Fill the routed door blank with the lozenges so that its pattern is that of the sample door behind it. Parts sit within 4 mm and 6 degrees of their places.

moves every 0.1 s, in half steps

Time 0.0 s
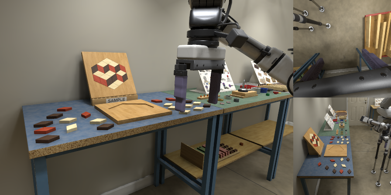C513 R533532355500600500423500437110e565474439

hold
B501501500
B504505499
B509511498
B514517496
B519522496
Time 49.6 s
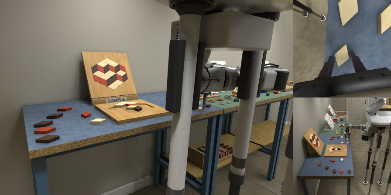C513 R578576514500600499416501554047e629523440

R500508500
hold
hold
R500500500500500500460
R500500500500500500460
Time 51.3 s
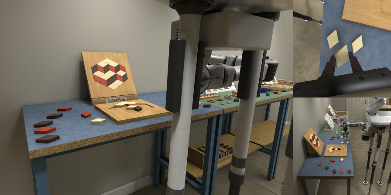C513 R553561508500600500414500551037e623514453

R385502473499496501500
R384500474
R384500474500496500500
R384500474501496501500
R385500473501496501500
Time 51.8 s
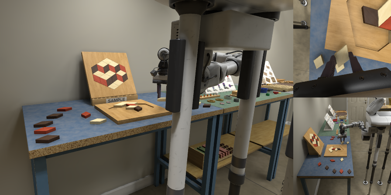C513 R523561501501600500413501549037e609510475

R385500473500496503500
R385500473499496501500
R385502473500496500500
R386504474500496500500
R392512474
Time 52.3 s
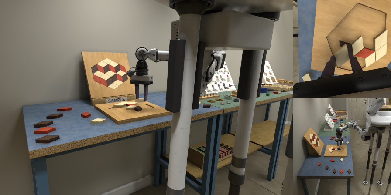C513 R494561495501600500411501545037e584505494

R406520478500498503500
R433530483501498501500
R462534491
R483526496
hold
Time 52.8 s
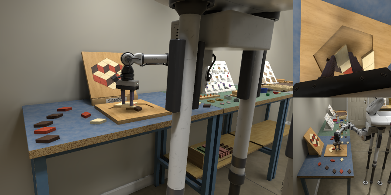C513 R479568491500600500410500544037e569507501

hold
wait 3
R501500501
hold
hold
hold
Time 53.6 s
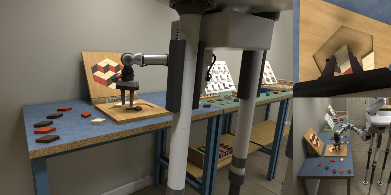C513 R479568491500600500410500544037e569507501

R500506500
R501514499
R501518499
R501518501
R500516503
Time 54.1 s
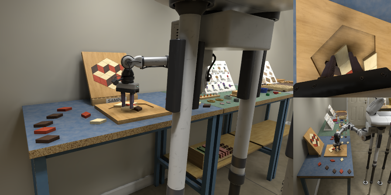C513 R480572491500600500410500544037e569509501

R500514500
hold
R500504500
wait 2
R500502500500500500514
R500502500500500500506
hold
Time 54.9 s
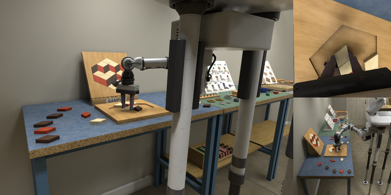C513 R480573491500600500410500544037e570510501

hold
R500496500
R500480500
R496462496500502500509
R477450478500510500500
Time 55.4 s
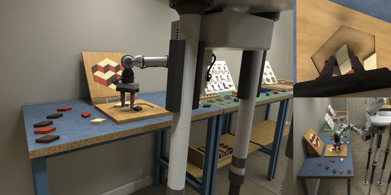C513 R479570491500600500411500545043e569508501

R455450457500522500500
R433466436500530500500
R424484426500532500500
R417494422500532500500
R417498422499532501500
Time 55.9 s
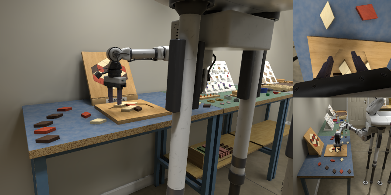C513 R464562476500600501424500565052e549500504

R418500420499532501500
R418500420499532501500
R418500420500532500500e387492484
R417500422500534500500
R417500422500534500500
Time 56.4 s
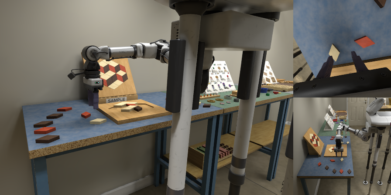C513 R443562456501600500445500584052e521497501

R417498422499532501500
R420500422499532501500
R420500422500532503500
R418502420501532501500
R420506422500532500500
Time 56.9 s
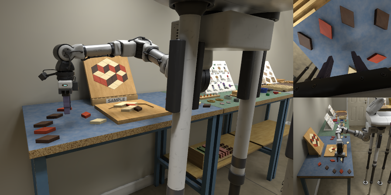C513 R422562436500600500471500596052e495495489

R425516428500530500500
R436528439499528501500
R456538459500520503500
R477538478500512503500
R490526493
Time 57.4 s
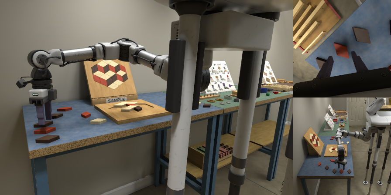C513 R408569423500600500491500600052e479499478

R497510497500502500500
hold
hold
hold
R498516504
R497532506500500500495
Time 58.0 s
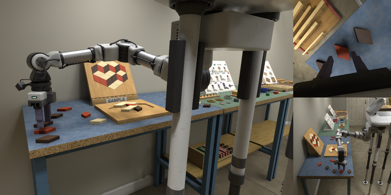C513 R408572423500600500492500600052e479500478

R498534504
R499522501
hold
hold
hold
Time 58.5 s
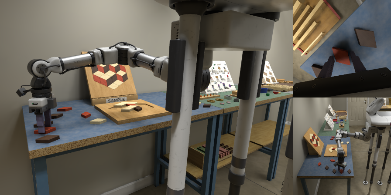C513 R408577423500600500492500600047e478503478

R500500500500502500460
R500500500500502500460
R501500501500500500490
R501500501500500500490
R500490500500500500490
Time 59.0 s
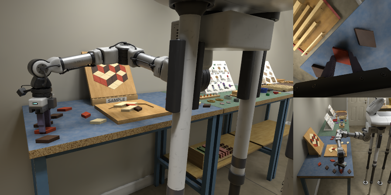C513 R408577424500600500493500600037e478502478

R501472499
R507448507500506500500
R520430525500518500500
R536432548500526500500
R554452570500530500500
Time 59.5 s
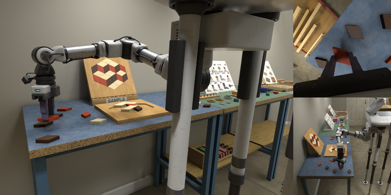C513 R411564428500600500503500600037e484495481

R566476583499532499500
R570492588499534499500
R570498591499534499500e591496552
R570500591501534499500e591522555
R570500591501532499500e596526551
